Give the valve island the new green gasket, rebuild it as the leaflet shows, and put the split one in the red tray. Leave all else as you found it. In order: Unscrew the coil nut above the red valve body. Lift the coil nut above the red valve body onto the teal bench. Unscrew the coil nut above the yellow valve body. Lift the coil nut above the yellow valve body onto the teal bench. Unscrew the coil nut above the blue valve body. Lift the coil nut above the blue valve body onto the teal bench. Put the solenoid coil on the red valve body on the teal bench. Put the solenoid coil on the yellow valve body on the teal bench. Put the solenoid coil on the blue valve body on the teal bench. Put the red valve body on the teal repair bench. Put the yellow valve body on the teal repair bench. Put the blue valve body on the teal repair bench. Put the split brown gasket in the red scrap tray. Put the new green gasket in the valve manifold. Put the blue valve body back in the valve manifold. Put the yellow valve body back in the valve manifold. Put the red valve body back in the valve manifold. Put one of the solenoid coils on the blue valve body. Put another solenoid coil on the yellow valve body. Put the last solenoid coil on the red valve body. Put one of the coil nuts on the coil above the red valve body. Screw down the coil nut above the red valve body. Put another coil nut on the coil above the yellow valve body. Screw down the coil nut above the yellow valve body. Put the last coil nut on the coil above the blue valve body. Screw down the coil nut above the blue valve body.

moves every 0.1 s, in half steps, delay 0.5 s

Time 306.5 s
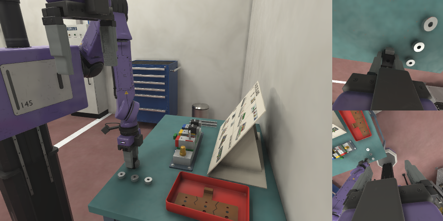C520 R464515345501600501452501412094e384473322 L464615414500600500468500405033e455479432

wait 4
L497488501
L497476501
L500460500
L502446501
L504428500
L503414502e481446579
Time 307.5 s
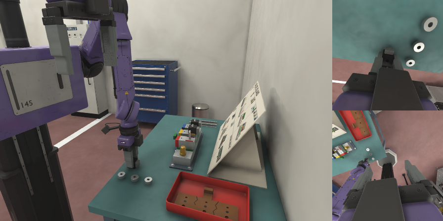C520 R464515345501600501452501412094e384473322 L464615413500600500468500405029e455479432

L510406503
L521404507
L539408508
L555416512
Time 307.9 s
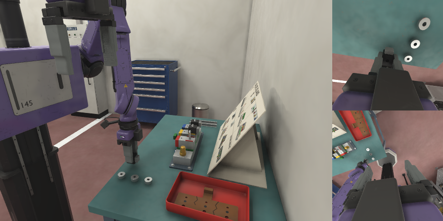C520 R464515345501600501452501412094e384473322 L464608414500600500468500405029e453475436

L573434518
L586454523
L595468526
L601476529
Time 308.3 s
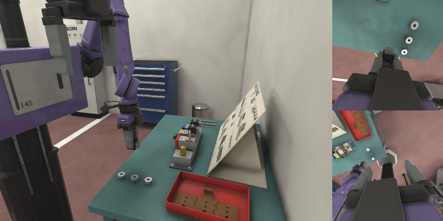C520 R464514345501600501452501412094e384473322 L466593414500600500468500405029e450466450

L605482529
L604488531
L602490530
L596490529
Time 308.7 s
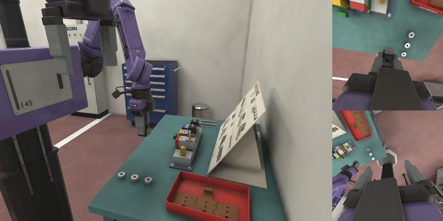C520 R464514345501600501452501412094e384473322 L480582417500600500468499405029e452464465

L590490528e536530522
L583492524
L572498522
L565502518
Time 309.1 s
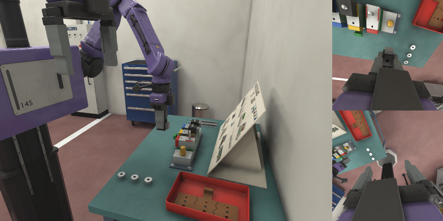C520 R464514345501600501452501412094e384473322 L495579422500600500468500405029e457466468

L554514514
L542522510
L527528506
L514530503
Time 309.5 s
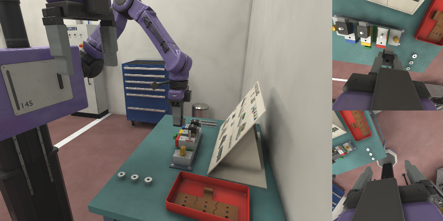C520 R464515345501600501452501412094e384473322 L512578426500600500468500405029e464472472

L503526502
L499520502
L497512501
hold
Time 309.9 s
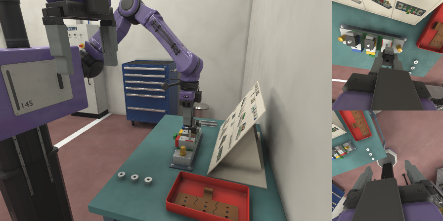C520 R464515345501600501452501412094e384473322 L519581428500600500468500405029e468476472

hold
hold
L500500500
L503502499
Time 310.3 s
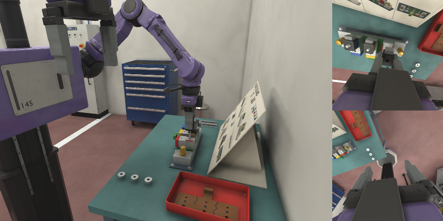C520 R464515345501600501452501412094e384473322 L520585429500600500468500405029e470478471

L502504501
L502506501
L500506500
L500506500
L500506500
L500506500
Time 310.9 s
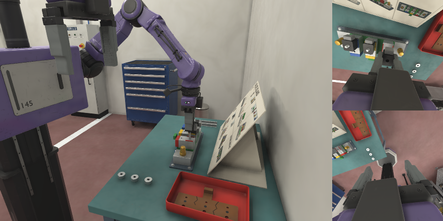C520 R464515345501600501452501412094e384473322 L520586429500600500468500405029e470478471

hold
hold
hold
hold
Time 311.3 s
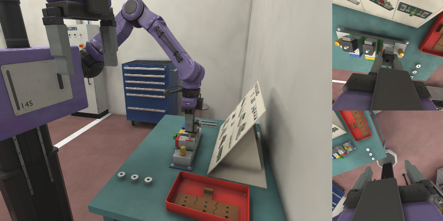C520 R464515345501600501452501412094e384473322 L521587429500600500468500405029e471479471

L497504501
L499510502
L499518502
L500522500
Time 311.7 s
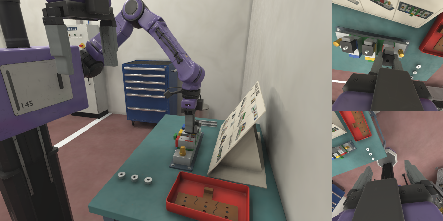C520 R464515345501600501452501412094e384473322 L521588429500600500468500405029e471479470

L500524500
L501524498
L500520500
L500516500
L500514500
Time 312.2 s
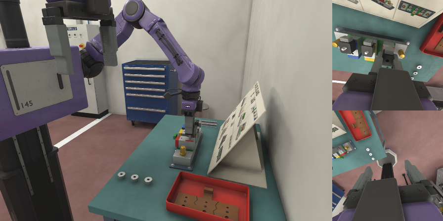C520 R464515345501600501452501412094e384473322 L520590429500600500468500405029e472480470

L498512499
L498510499
L498508499
hold
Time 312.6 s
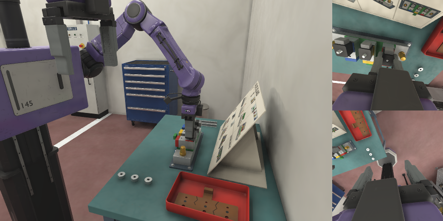C520 R464515345501600501452501412094e384473322 L521594429500600500468500405029e473482469

hold
hold
hold
L500502500
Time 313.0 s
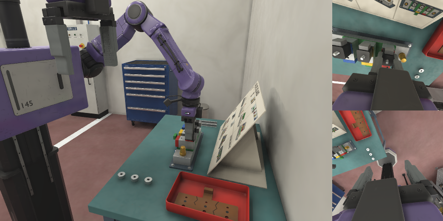C520 R464515345501600501452501412094e384473322 L521596429500600500468500405029e474483468

L500500500499500502515
hold
hold
L500500500500500500500
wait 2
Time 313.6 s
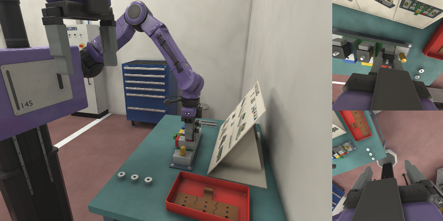C520 R464515345501600501452501412094e384473322 L521596429501600500468500405029e474483468

L500488500
L500476500
L500462500
L497454501500500500503e485480519
L496440500
L491432495500500500495
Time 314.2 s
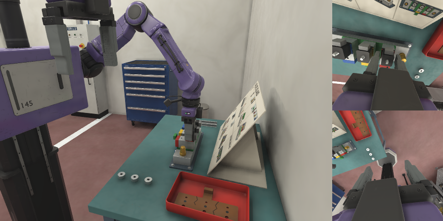C520 R464514345501600501452501412094e384473322 L521596429500600500468500405044e474483468

L471442474
L450462451
L431488431500500500505
L422508422
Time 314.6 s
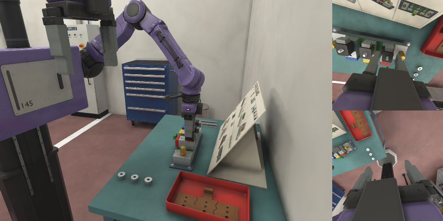C520 R464515345501600501452501412094e384473322 L521591429500600500468500405047e472481469

L420520418
L421524419e485496441
L421524421
L419524420
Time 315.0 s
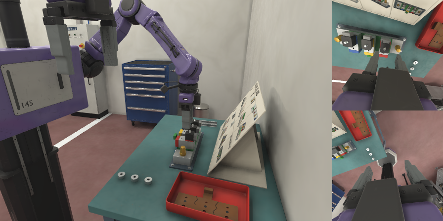C520 R464514345501600501452501412094e384473322 L515581424500600499468500405047e466474468

L418526417
L420532418
L427542425
L438554435
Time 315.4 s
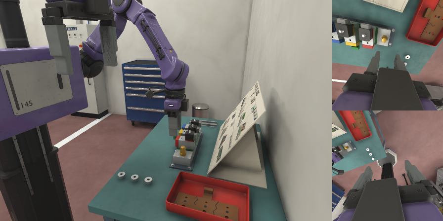C520 R464515345501600501452501412094e384473322 L502584411501600500468500405042e463473458

L455568454
L471576470
L485578485e519546458
L492574493
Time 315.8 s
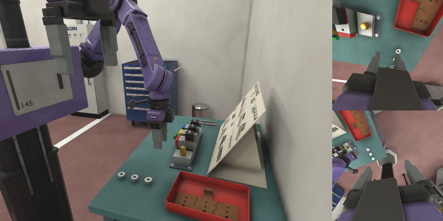C520 R464514345501600501452501412094e384473322 L489589397501600500468500405042e459474446

L497566498
L498558499
L499548502500500500500
L501540503
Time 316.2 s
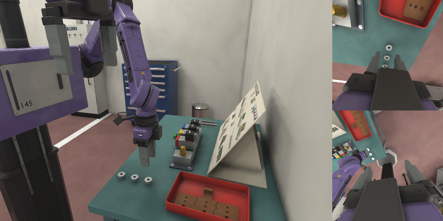C520 R464514345501600501452501412094e384473322 L482598390500600500468500405042e459478438

L502530501
L500522500
L500514500
hold
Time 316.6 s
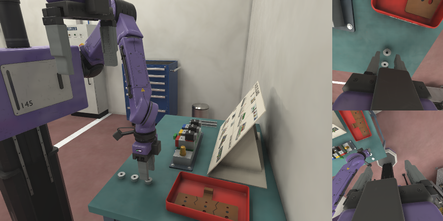C520 R464515345501600501452501412094e384473322 L481610389500600500468500405042e462485432

L500502500
hold
hold
L502502501
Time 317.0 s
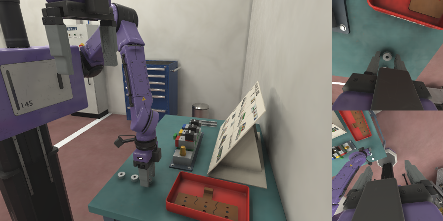C520 R464515345501600501452501412094e384473322 L481615389500600500468500405042e463489430

L504502500500500500493
hold
L502502501500500500493
hold
L500500500500500500493
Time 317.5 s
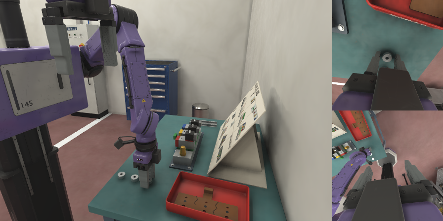C520 R464515345501600501452501412094e384473322 L481616389500600500468500405042e463490429

L500500500
L500500500500500500493
hold
hold
